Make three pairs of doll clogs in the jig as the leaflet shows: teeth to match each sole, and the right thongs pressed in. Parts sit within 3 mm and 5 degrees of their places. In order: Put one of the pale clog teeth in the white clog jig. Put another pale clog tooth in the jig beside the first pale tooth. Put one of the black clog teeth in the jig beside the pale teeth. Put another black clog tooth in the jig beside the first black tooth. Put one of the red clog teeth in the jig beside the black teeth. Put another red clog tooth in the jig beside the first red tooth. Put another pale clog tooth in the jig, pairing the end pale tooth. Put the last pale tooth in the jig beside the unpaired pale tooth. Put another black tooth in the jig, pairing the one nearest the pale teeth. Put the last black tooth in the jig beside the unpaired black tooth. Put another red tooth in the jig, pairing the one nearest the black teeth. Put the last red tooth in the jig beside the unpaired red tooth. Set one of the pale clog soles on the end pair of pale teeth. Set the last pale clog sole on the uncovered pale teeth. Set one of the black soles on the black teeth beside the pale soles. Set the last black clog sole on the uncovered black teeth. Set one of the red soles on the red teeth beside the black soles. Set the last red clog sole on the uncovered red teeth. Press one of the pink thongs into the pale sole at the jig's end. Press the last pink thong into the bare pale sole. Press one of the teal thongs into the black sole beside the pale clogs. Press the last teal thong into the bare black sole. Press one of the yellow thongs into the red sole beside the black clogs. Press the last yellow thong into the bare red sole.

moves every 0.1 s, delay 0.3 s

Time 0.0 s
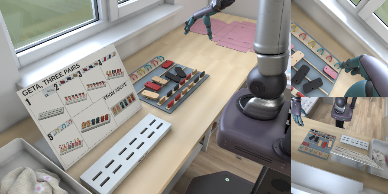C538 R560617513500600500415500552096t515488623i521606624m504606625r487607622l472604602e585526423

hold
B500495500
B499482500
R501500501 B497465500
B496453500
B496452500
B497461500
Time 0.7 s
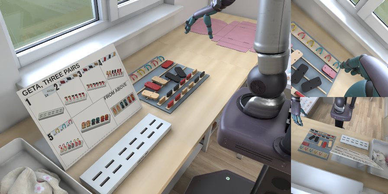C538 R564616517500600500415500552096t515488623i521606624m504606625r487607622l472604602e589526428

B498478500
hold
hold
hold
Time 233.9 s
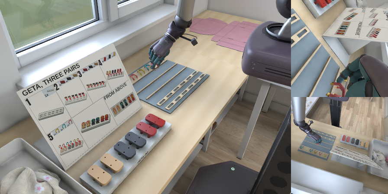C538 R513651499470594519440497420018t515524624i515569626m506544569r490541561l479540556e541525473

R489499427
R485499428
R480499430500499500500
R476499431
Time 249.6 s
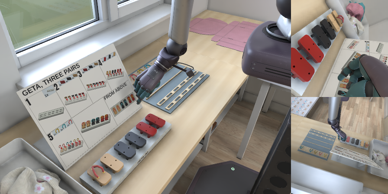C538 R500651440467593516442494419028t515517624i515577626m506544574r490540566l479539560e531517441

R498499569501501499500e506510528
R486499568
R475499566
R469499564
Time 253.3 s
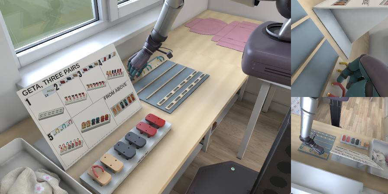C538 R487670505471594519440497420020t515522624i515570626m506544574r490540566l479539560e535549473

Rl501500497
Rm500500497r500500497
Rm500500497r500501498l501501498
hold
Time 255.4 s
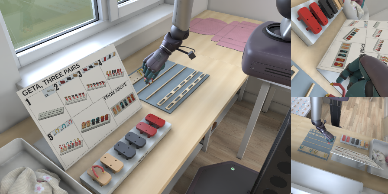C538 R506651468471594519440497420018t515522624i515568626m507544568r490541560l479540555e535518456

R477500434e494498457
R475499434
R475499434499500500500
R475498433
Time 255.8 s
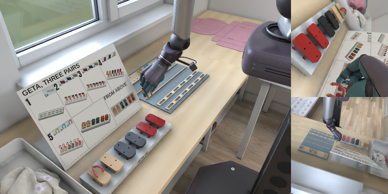C538 R503651445472594519440498420018t516523624i515568626m507544568r490541560l479540555e532516443

R475498434
R475498434500500500500
R475498434
R475499433
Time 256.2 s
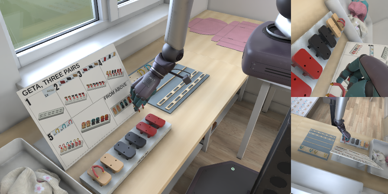C538 R494651424472594518439498420018t516523624i515568626m507544568r490541560l479540555e531515429

R475498433
R475499434
R476500437
R478502443
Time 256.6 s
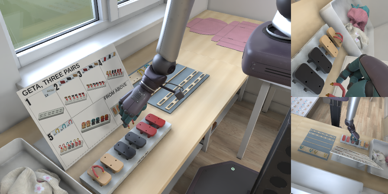C538 R486651402472594519439498420018t516523624i515568626m507544568r490541560l479540555e532516415

R483507455
R488511467
R494517481500500500500
R496518490
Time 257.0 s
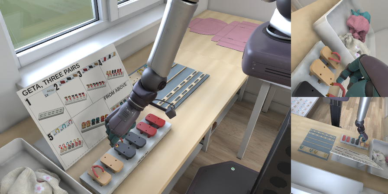C538 R476652379473594519439498420018t516523624i515568626m507544568r490541560l479540555e533520400

R499514497
hold
hold
hold
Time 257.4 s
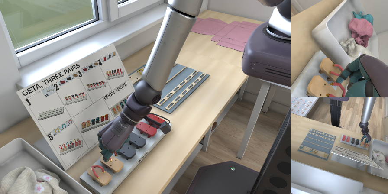C538 R474657372473594519439498420018t516523624i515568626m507544568r490541560l479540555e532526396

R503501501501499502500
R503502501502498504500e505506484
R503503500502498504500
R503503500
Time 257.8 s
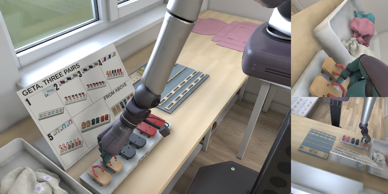C538 R474658372473594519439498420018t516523624i515568626m507544568r490541560l479540555e532527396

R502502500501500502500
hold
hold
hold
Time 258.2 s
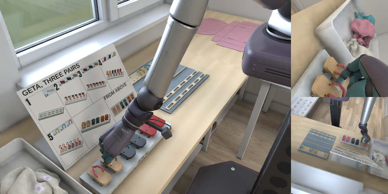C538 R474660372469593520441497419018t516523624i515568626m507544568r490541560l479540555e534528392

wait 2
R501498500499499501500
R501499500
R501500500
R501502500500500500500
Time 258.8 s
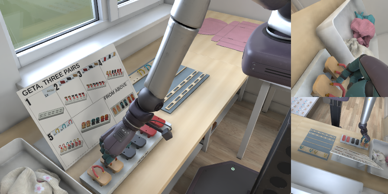C538 R474660372468593520441497419018t516523624i515568626m507544568r490541560l479540555e534529391

R501502500
hold
hold
hold
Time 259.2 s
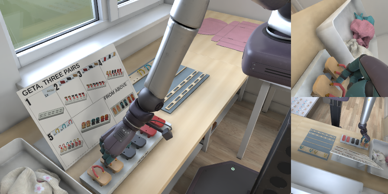C538 R474660372467593519441496419018t516523624i515568626m507544568r490541560l479540555e534529391

R501501501499500499500t501505500i500494499
R501502502t501507499i500493498m500500499r500501499l500501499
R501503502498500498500t501508499i501492498m500501498r500501498l500501498
R501503501499500499500i501492498
R502503501m500501498r499501498
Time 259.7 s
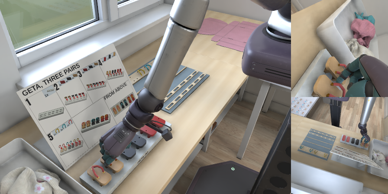C538 R474661372468593519441497419018t516523624i515568626m507544568r490541560l479540555e533530392

Rm500500498l500500499
hold
hold
hold
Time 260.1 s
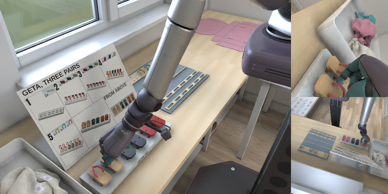C538 R474662372469593518441496419018t516523624i515567625m507545566r490542558l479541553e532530393

R502499501
R501498501
R501497501
hold
hold
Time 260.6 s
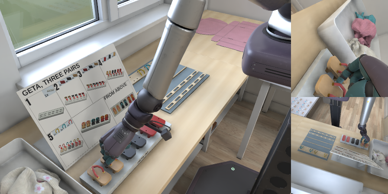C538 R474662372469593518441497419018t516523624i515567625m507544565r489542558l478541553e532530393

hold
hold
R502499499501500499500
R502499499502499498500t500506499i501494499
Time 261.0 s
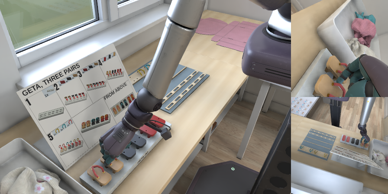C538 R474661372469593518441497419018t516523624i515567625m507544565r489542558l478541553e532530394

R501499499t500502500i500498500
Rt500499500i500501500
Rt500497500i500503500
Rt500495500i500505500
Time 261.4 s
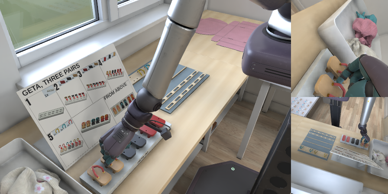C538 R474661372471594520442499419018t516523624i515568626m507544565r489542558l478541553e533529394

Rt500495500i500507500m500499504r500498503l501499502
Rt499498500i500505500m500500506r500499505l501498503
Rm500500506l501497503
Rm500500506r500500504l500499504
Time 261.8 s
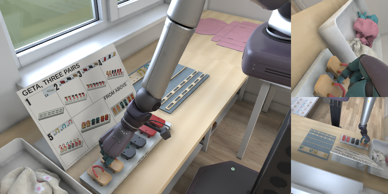C538 R474661372471594520442499419024t516519624i515572626m507544565r489542558l478541553e532529394

hold
R502497500r500500502l500501503
R502488502r500500502
R504476507t500499500i500501500
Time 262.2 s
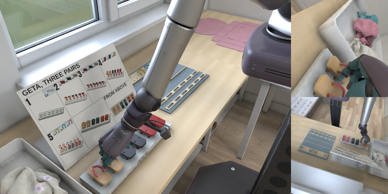C538 R474661372471594520442499419027t515518624i515576626m507544572r490541563l479538557e533529394

R510470523
R517471540r500499501
R524480556
R527489563500501500500
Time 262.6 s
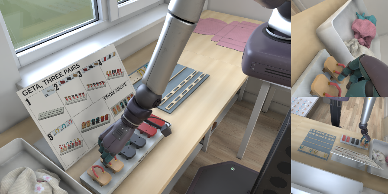C538 R475656374471594520442499419027t515517624i515576626m507544574r490541566l478539559e534524396

R528496567
R528499568
R527499568
R527498568e496496543
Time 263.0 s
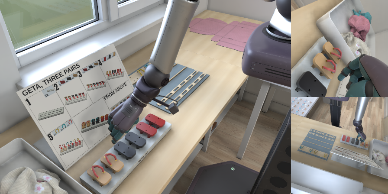C538 R482651393471593520441499419028t515517624i515576626m507544574r490540566l478539559e533516408

R528499567499500500500e497498543
R529500568
R530501568
R530500569
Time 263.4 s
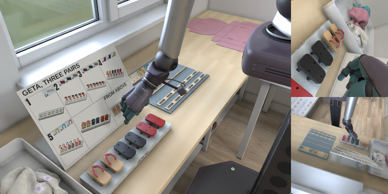C538 R490651413471593520441499419028t515517624i515576626m507544574r490540566l478539559e532515418

R529500568
R529500568
R529500569500501500500e505506542
R528499570
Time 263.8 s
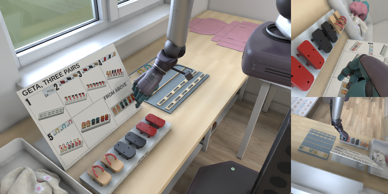C538 R500651438471594519441498419028t515517624i515576626m507544574r490540566l478539559e531515437

R526499571
R523499571
R519500572
R516499572
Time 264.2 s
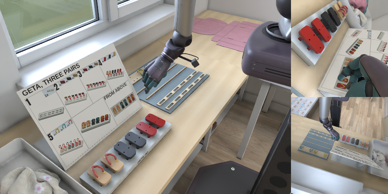C538 R508651461470594520441498420028t515517624i515576626m507544574r490540566l478539559e534517451

R513499573
R513499572499500500500
R512499573
R513499574
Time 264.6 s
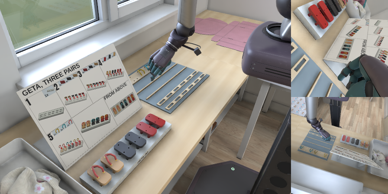C538 R514651484471594519441498420028t515517624i515576626m507544574r490540566l478539559e537521465

R512499574500501500500
R512499573
R511500573
R511500573
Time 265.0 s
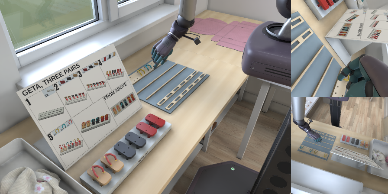C538 R517651508471594518441497420028t515517624i515576626m507544574r490540566l478539559e542528477

R511500573
R512501570
R511506561
R509512550
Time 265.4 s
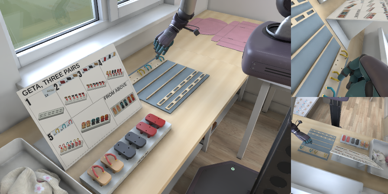C538 R520651530471594518440497420028t515517624i515576626m507544574r490540566l478539559e547535485

R506519534
R503524521500501501500
R502527509
R501526503
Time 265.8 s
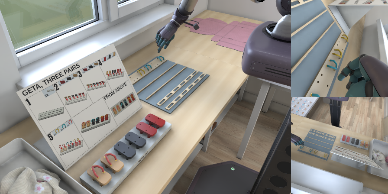C538 R523653550471594518440497420028t515517624i515576626m507544574r490540566l478539559e555547496

R500518500
R500509499
hold
hold
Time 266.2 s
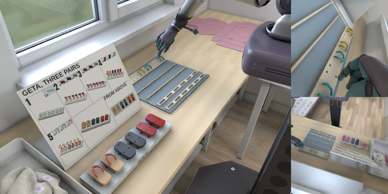C538 R524663553471594518440496420028t515517624i515576626m507544574r490540566l478539559e561560500

hold
hold
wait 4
R500506498
R500513498500500499500
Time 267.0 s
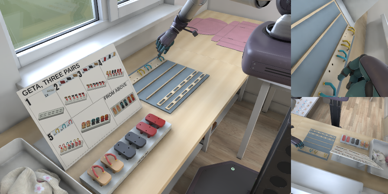C538 R524663554471594518439497420028t515517624i515576626m507544574r490540566l478539559e561560500

R500517498
R501515498
R501510498
hold
hold
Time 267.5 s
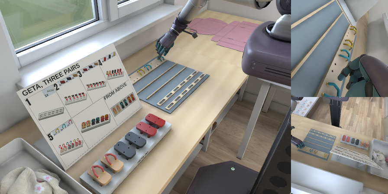C538 R524667553471594518439497420028t515517624i515576626m507544574r490540566l478539559e562565500

Rt500505500i500494500
hold
Rt500505500i500494500
Rt500505500i500494500
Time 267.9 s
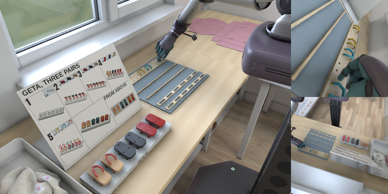C538 R524669553471594518439497420028t515517624i515576626m507544574r490540566l478539559e562566500

Rt500504500i500494500
Rt500500499i500498500
Rt500504499i501495499m500500499r500500498
Rm500500497r500500497l501500498
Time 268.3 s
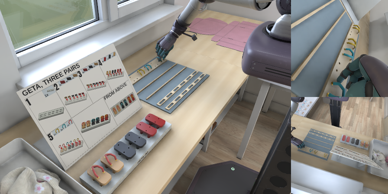C538 R524669553471594518439497420020t515522625i515570626m507544574r490540566l478539559e562566500

Rt501506500i501494499
Rm500500497r500500497l501500497
Ri500495499m500500497
Rt500505499r500501498l500501498
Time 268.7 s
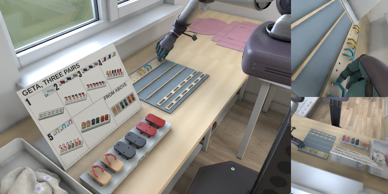C538 R524669553471594518439497420019t515522624i515568626m507544573r490540565l479539559e562566500

hold
hold
R500487499
R500474499
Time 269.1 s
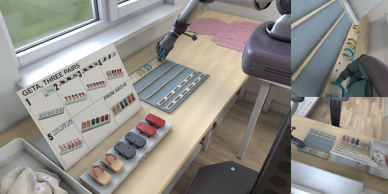C538 R524669553471594518439497420018t515523625i515568626m507544569r490540562l479539556e562566500

R499456493
R498448483
R495455464
R492469447
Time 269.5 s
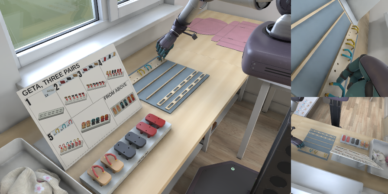C538 R523665553471594518439497420018t515522625i515568626m507544568r490541561l479540555e560559499

R491485434
R491493429
R491498427500500499500
R491500427
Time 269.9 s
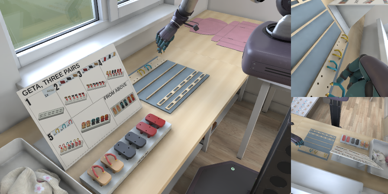C538 R522652542471594519439497421018t515522625i515568626m507544568r490541561l479540555e550541491

R490500426
R491500427
R491499427
R491499428
